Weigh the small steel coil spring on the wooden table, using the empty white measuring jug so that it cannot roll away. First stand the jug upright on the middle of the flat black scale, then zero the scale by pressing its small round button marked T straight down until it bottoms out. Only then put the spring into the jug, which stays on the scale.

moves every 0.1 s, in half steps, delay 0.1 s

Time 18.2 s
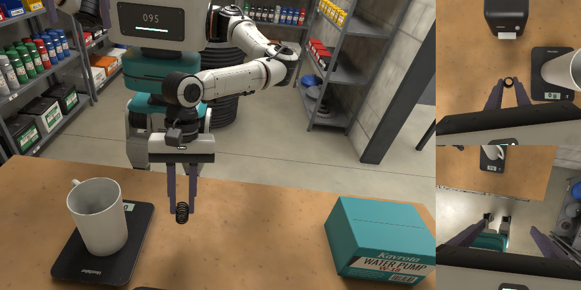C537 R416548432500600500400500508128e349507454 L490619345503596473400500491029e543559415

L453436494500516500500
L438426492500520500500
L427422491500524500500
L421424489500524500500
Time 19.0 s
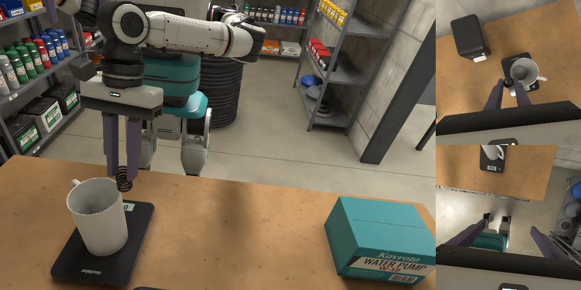C537 R416548432500600500400500508128e349507454 L460590342493596474403500523029e519544410

L436504491498518501500
L460514495498510501500
L482512495
L495504498500502500500
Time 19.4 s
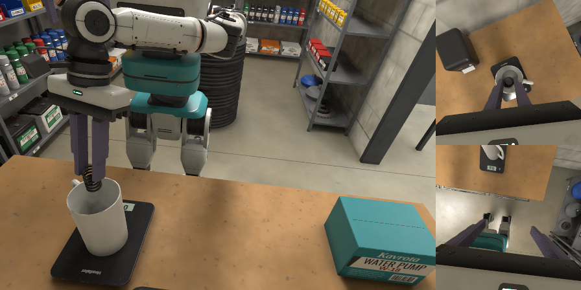C537 R416548432500600500400500508128e349507454 L447591340490596474406500534029e505542411

hold
hold
L501520497
L500542496
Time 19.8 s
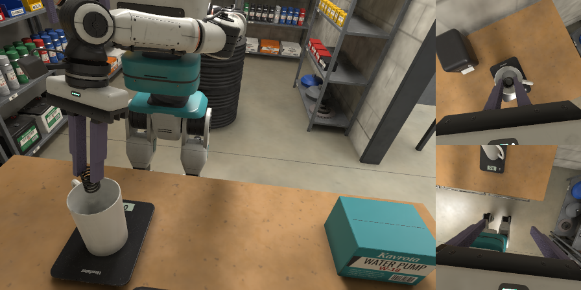C537 R416548432500600500400500508128e349507454 L447592340490596474406500535029e504543411

L498558492
L498564492
L497566493
L497564493
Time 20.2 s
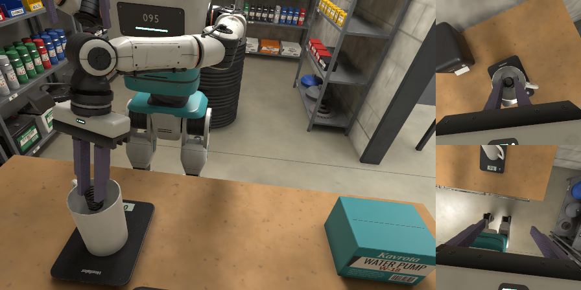C537 R416548432500600500400500508128e349507454 L447605339490596474406500535029e504549411

L497560495
L497554495
L497548495
L497544495
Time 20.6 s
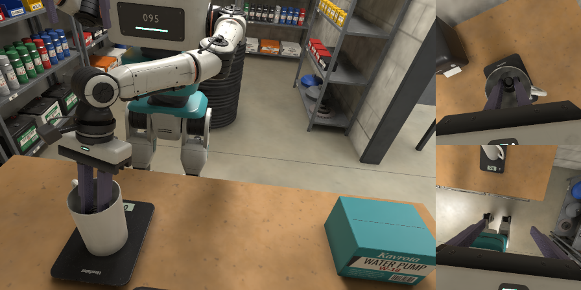C537 R416548432500600500400500508128e349507454 L446618337490596474406500535029e503555411

L498544496
L500542496
L498538496
L498528496
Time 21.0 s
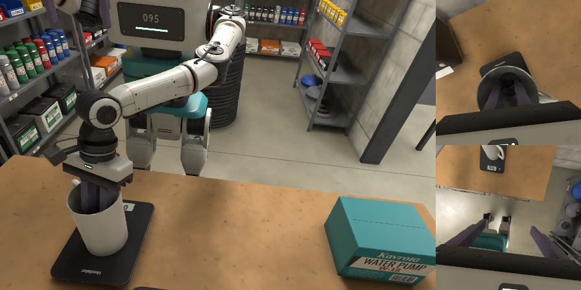C537 R416548432500600500400500508128e349507454 L446628336490596474406500535029e501560411

L499516498
hold
hold
hold
L500500500500500500515
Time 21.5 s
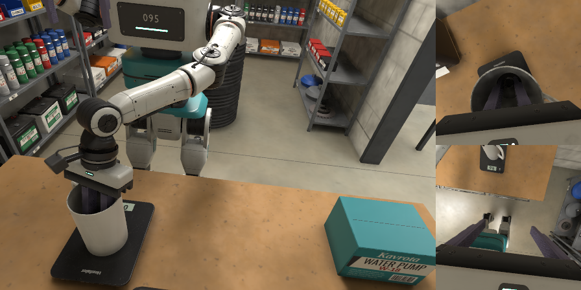C537 R416548432500600500400500508128e349507454 L445631336490596474406500535029e499562412

L500500500500500500504
L501488502
L502468504
L502450504
L503438507
